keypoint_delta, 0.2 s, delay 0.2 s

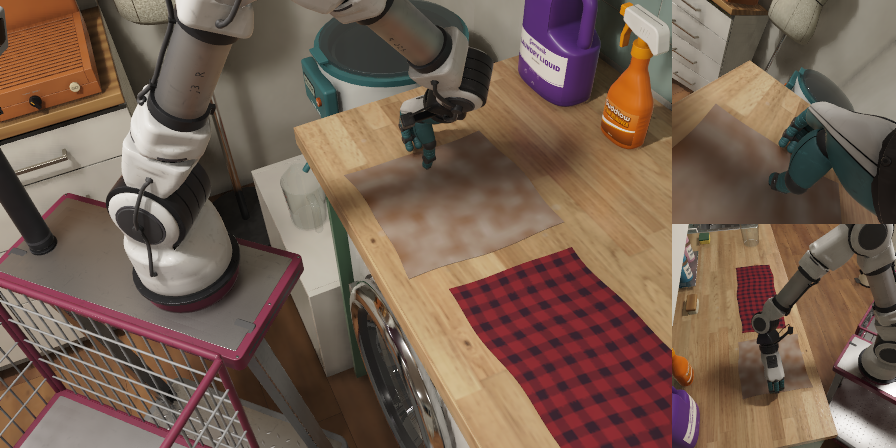R 64 730 874, 0 100 0, -35 0 93, 40, tips 15 19 124, 21 74 126, 4 74 125, -12 75 122. Camera 1668, -8 71 70, 99 11 0

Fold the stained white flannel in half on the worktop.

R501512500498500504501500496t500500500i500500500m500500500r500500500
